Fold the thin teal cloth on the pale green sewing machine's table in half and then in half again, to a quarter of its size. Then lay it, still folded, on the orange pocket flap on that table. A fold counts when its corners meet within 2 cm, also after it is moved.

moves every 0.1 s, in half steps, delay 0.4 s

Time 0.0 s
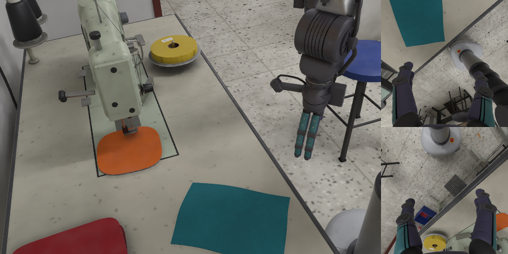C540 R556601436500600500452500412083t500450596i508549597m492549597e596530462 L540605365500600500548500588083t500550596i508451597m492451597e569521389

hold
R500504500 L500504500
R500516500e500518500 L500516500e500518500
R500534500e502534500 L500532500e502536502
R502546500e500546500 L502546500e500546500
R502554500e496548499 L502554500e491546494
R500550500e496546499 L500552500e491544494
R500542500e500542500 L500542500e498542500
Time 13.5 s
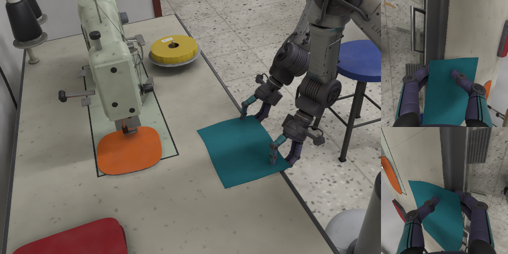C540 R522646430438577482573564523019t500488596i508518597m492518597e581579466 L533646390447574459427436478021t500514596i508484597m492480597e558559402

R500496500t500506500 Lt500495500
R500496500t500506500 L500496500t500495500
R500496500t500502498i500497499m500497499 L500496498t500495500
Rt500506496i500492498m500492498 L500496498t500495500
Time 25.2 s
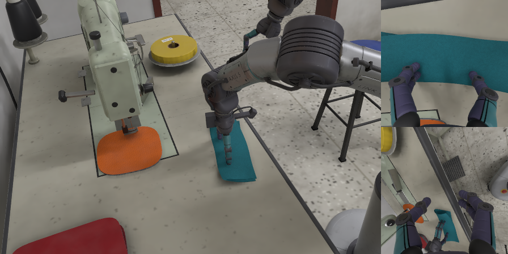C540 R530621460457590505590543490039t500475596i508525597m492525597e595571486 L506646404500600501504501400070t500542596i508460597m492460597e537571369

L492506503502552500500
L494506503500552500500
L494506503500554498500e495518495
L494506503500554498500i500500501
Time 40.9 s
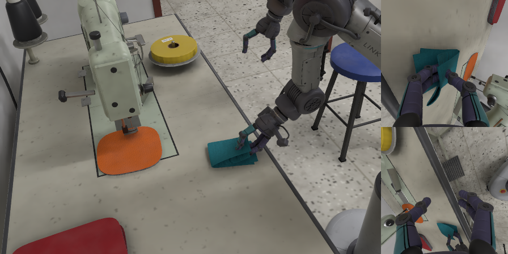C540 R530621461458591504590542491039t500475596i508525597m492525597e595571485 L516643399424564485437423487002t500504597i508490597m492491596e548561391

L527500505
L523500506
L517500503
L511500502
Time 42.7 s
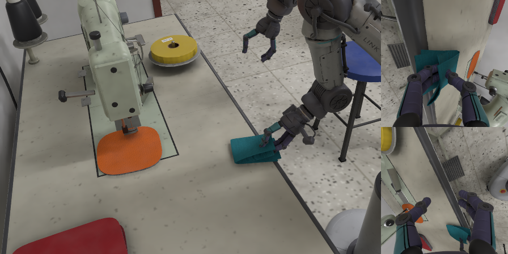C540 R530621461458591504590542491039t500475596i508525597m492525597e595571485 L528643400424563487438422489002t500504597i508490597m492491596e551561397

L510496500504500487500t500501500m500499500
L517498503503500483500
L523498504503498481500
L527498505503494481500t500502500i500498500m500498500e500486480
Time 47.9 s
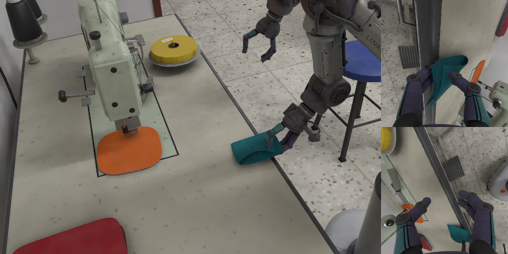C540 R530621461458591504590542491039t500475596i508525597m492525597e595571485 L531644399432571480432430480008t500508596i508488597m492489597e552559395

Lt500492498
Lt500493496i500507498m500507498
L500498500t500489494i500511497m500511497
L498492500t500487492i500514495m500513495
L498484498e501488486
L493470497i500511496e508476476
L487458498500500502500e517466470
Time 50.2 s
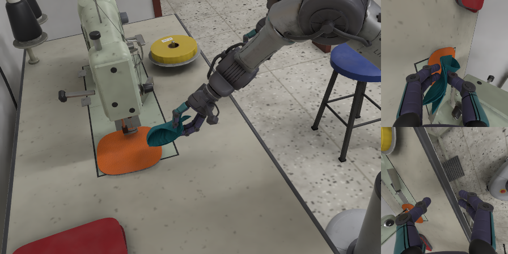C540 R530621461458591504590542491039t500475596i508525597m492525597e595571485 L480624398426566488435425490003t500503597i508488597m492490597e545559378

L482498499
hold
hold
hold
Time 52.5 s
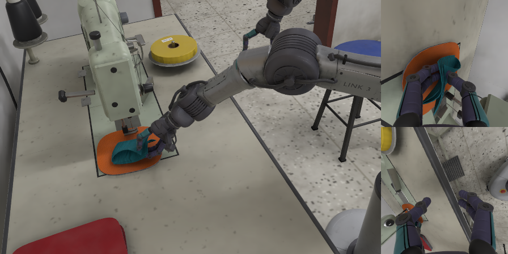C540 R530621461458591504590542491039t500475596i508525597m492525597e595571485 L460641401422562492438422493003t500503597i508488597m492490597e536583385

hold
hold
hold
Lt500493495i500507497m500507497
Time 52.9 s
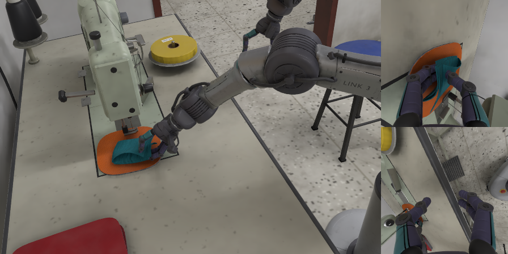C540 R530621461458591504590542491039t500475596i508525597m492525597e595571485 L461642401422562491438421493003t500503596i508488597m492489597e536584386

L500498500t500504499i500501499m500500499
L500496500502500498500t500511500i500498500m500496500
L500496500501500496500t500512500i500497500m500495500
L500496500501500494500t500510500
L502494500501500492500t500505500
L506494499502500487500t500501500
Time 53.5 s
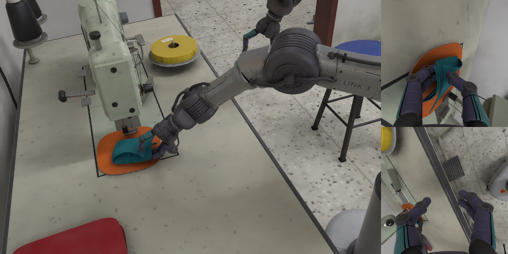C540 R530621461458591504590542491039t500475596i508525597m492525597e595571485 L461642401422562491438422494005t500505596i508488597m492489597e536584386

L514496501501500486500
L521498502503500483500
L527496503501500484500
L529494503501500484500
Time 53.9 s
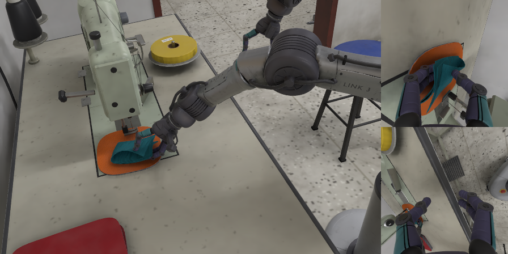C540 R530621461458591504590542491039t500475596i508525597m492525597e595571485 L461641402425565492435424493020t500516596i508485597m492485597e536583384

L529486503
L527478501501500494500
L520472500
L514472501500500502500e506476489
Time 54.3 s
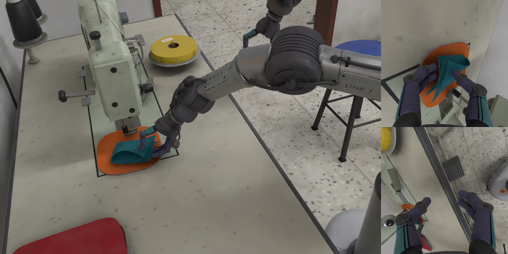C540 R530621461458591504590542491039t500475596i508525597m492525597e595571485 L465641402433574493427433492020t500516596i508485597m492485597e535580381

L508476501e505482493
L504482499
L502490500
hold
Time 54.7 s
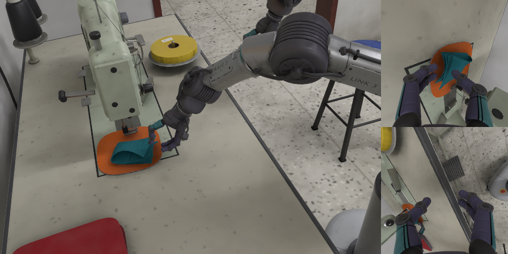C540 R530621461458591504590542491039t500475596i508525597m492525597e595571485 L471636402437577493423437491020t500516596i508485597m492485597e537573379

hold
L492498501500502502500
L484498501499506506500
L470498501499512508500
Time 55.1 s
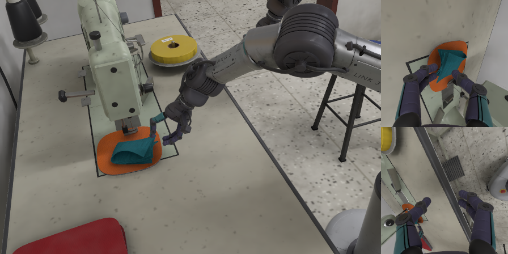C540 R530621461458591504590542491039t500475596i508525597m492525597e595571485 L472633403436577493424436491020t500516596i508485597m492485597e538571378

L456496502500516510500
L444496504500518512500
L438498505501520514500
L442500503500516512500
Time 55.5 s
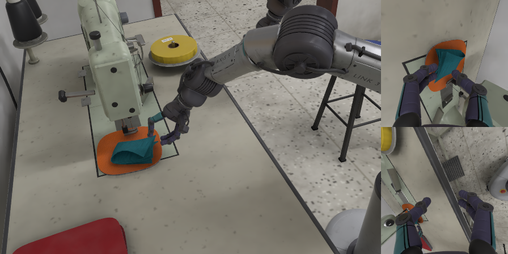C540 R530621461458591504590542491039t500475596i508525597m492525597e595571485 L470633403435576494425434493020t500516596i508485597m492485597e538572378

L447504501499512508500
L460508501499506504500
L475514496
L491518496
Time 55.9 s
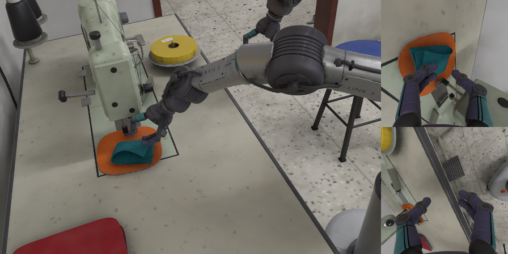C540 R530621461458591504590542491039t500475596i508525597m492525597e595571485 L459632404428570503430428503020t500516596i508485597m492485597e535580378

L503520493
L508518497
L511516496
L509514496
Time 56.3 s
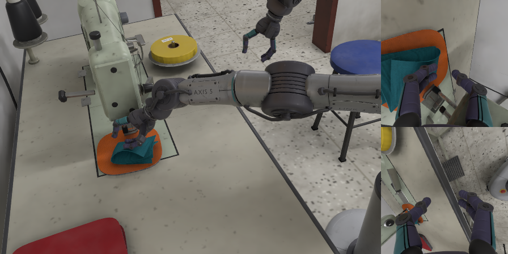C540 R530621461458591504590542491039t500475596i508525597m492525597e595571485 L450634404426567507433426506020t500516596i508485597m492485597e534597382

L509514496
L508512497
L504508497
Li500496501m500496501
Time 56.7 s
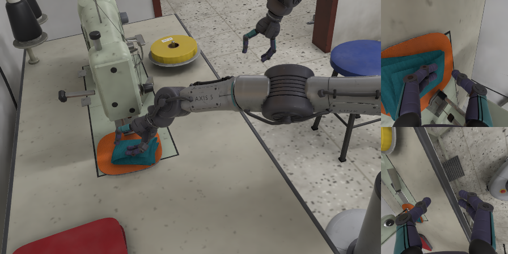C540 R530621461458591504590542491039t500475596i508525597m492525597e595571485 L451639403426567507434426507020t500516596i508485597m492485597e533595380

Li500494501m500495501
Li500493501m500494501
Li500492501m500493502
Lm500492502
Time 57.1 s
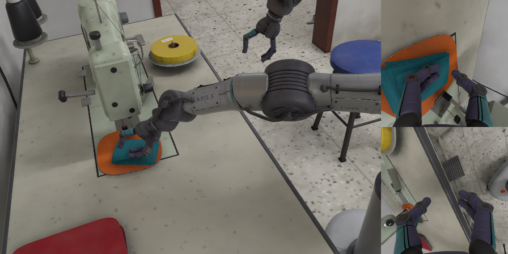C540 R530621461458591504590542491039t500475596i508525597m492525597e595571485 L453641402426567507434425506016t500516596i508489596m492489596e533594379

L502500498i500491502m500492502
L502496498i500491502m500491502
L502490498i500491502m500491502
L504482499m500492501
L514476499500498498500
L527472501499496496500m500498500
L543476502501494494500i500503499m500503499
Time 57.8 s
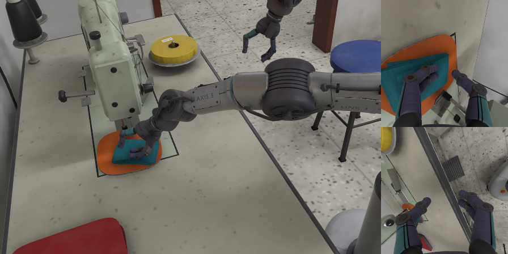C540 R530621461458591504590542491039t500475596i508525597m492525597e595571485 L453640402426567507434426506019t500516596i508486596m492486597e533593379

L555484502500490490500i500505499m500505499e515436493
L557490500500488490500i500505499
L553496501500488490500m500503500
L543498500499492492500i500502500
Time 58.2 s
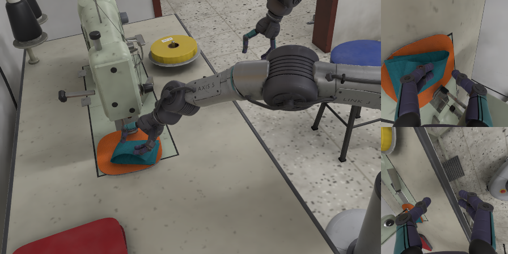C540 R530621460458591504590542491039t500475596i508525597m492525597e595571485 L456636402427568506432427506026t500516596i508479598m492479598e534585378

L529498501499494496500
L514500499
hold
hold
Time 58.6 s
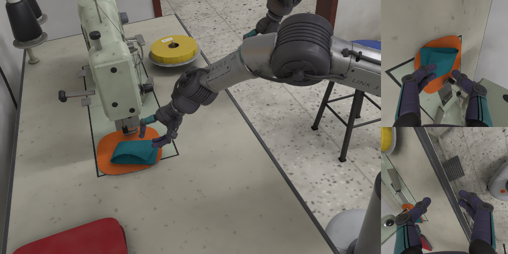C540 R530621461458591504590542491039t500475596i508525597m492525597e595571485 L467634402432573500427432500021t500516596i508484597m492484597e537573377

hold
L492498501500504502500
L482498503501508506500
L466496504501514514500
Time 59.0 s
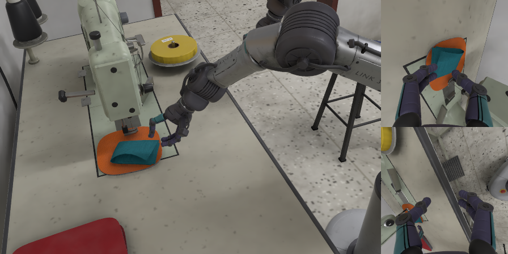C540 R530621461458591504590542491039t500475596i508525597m492525597e595571485 L471634402433574498426433498020t500516596i508485597m492485597e538570378

L454496504501518518500
L442496506502522520500
L434496508504522522500
L436500508503518518500
L442502506500512512500
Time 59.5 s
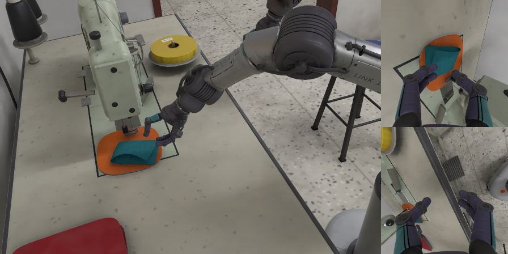C540 R530621461458591504590542491039t500475596i508525597m492525597e595571485 L467633403429571502429429502020t500516596i508485597m492485597e537572378

L454506506499506508500
L473514495
L490520490500500500500
L501520492
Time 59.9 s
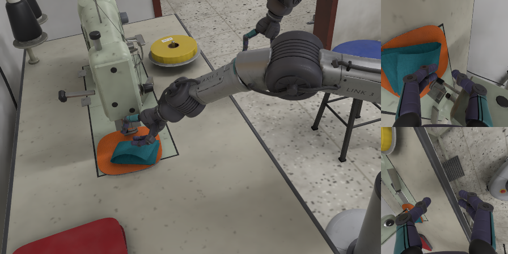C540 R530621461458591504590542491039t500475596i508525597m492525597e595571485 L454633405421560515441420510020t500516596i508485597m492485597e534583378

L506516497
L509514496
L508512497
L506510497
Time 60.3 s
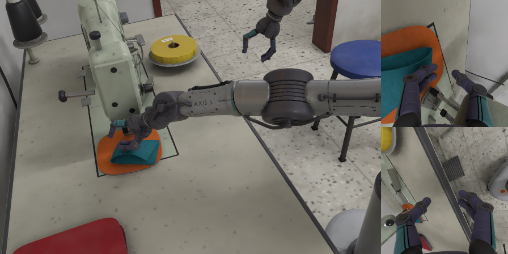C540 R530621461458591504590542491039t500475596i508525597m492525597e595571485 L448636405420558517444418511020t500516596i508485597m492485597e533598379

hold
Li500498500
Lm500497500
L500498500i500496500
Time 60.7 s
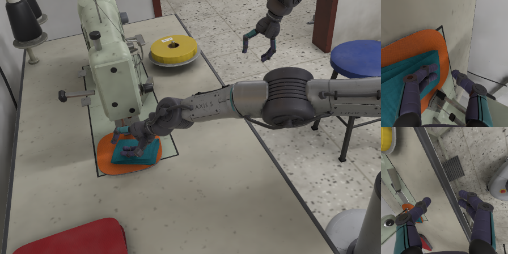C540 R530621461458591504590542491039t500475596i508525597m492525597e595571485 L449639404420557517444418511020t500516596i508485597m492485597e533597378

L500496500i500495501m500496500
L500492498i500495501m500495501
L502486498i500495501
L504482499
L507478503500498500500i500499500m500499500
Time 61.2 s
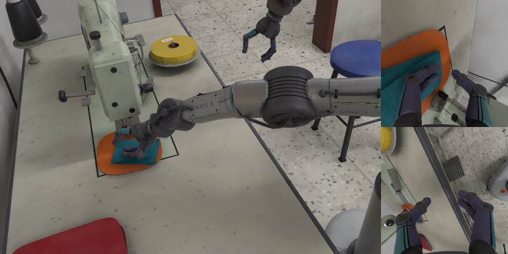C540 R530621461458591504590542491039t500475596i508525597m492525597e595571485 L449639404420558517443418512018t500516596i508487596m492487596e533596378

L513476502500498498500i500502500m500501500
L526478499499494492500m500502500
L540482499500488488500
L555488498499482484500e517434505
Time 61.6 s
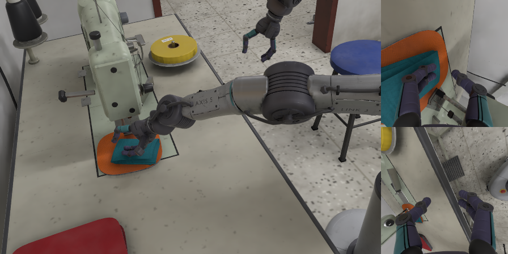C540 R530621461458591504590542491039t500475596i508525597m492525597e595571485 L450637403420558517443418511022t500516596i508483597m492483597e533593378

L564492496498480480500
L563496499498480480500
L555498498497482482500
L540498499497488486500
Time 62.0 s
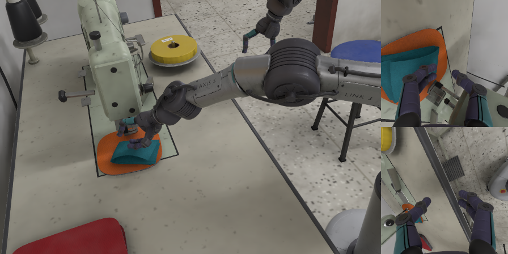C540 R530621460458591504590542491039t500475596i508525597m492525597e595571485 L455633404422562513439421509021t500516596i508484597m492484597e534582378

L526498499499492492500
L512500500499496496500
L504500501
hold
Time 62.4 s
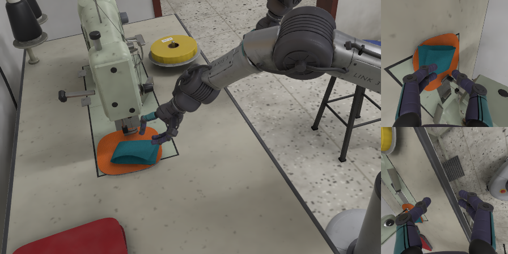C540 R530621461458591504590542491039t500475596i508525597m492525597e595571485 L468632403430572501428430501020t500516596i508485597m492485597e538571379

hold
hold
L508494501t500501500i500499500m500499500
L518488501502498498500t500505500i500495500m500495500
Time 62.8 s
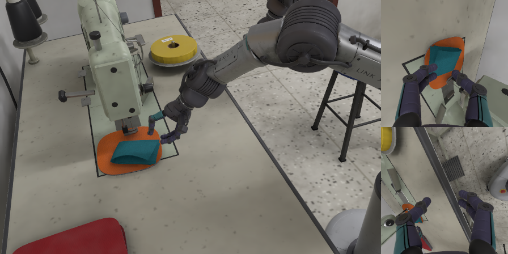C540 R530621461458591504590542491039t500475596i508525597m492525597e595571485 L471632403433575498425433498020t500516596i508485597m492485597e539569379

L531478502502496498500t500508500i500492500m500492500
L543472504499494496500t500511500i500489500m500489500
L556464504499494496500
L564458507501494494500
L560460505501494494500
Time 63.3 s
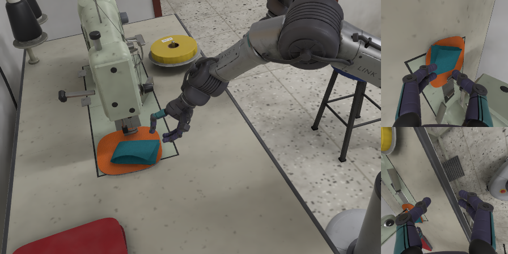C540 R530621461458591504590542491039t500475596i508525597m492525597e595571485 L473631403434575498425434498023t500517596i508483597m492483597e540567379

L552466505501494496500
L537476503e521476490
L525484502500496498500
L512492500
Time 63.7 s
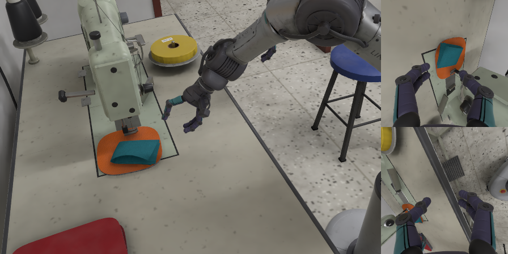C540 R530621461458591504590542491039t500475596i508525597m492525597e595571485 L484624404436577495423436494043t500527596i508473597m492474597e547557379

hold
hold
hold
hold
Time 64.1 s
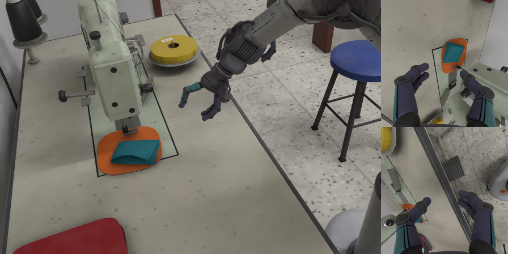C540 R530621461458591504590542491039t500475596i508525597m492525597e595571485 L492618405438578494422438491044t500528596i508473597m492473597e552551377

hold
hold
hold
hold
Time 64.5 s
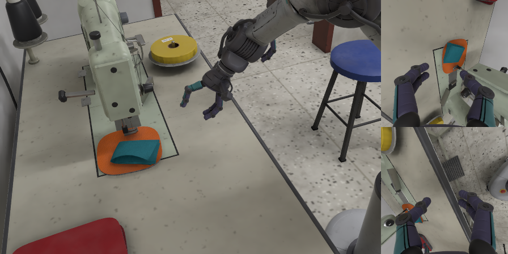C540 R530621461458591504590542491039t500475596i508525597m492525597e595571485 L493618405439579493422438491044t500528596i508473597m492473597e552551377

hold
hold
hold
hold
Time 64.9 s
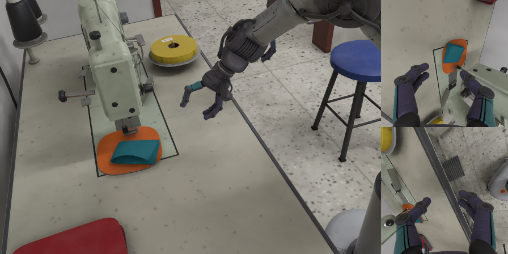C540 R530621461458591504590542491039t500475596i508525597m492525597e595571485 L493618405439579493422438491044t500528596i508473597m492473597e552551377

done
